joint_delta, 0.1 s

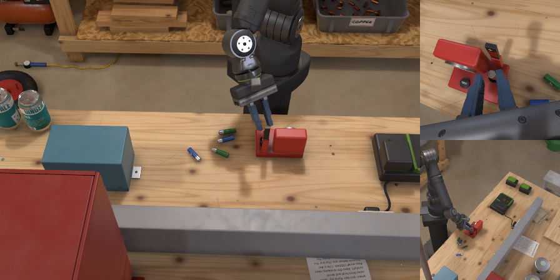R joints 71 5 123 51 42 -91, 252 -319 94, 60 -13 -79, -26 -96 -4, 21. Camera 771 -976 1123, -45 40 -80, 68 74 -1

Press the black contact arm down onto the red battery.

R447465459316516777500
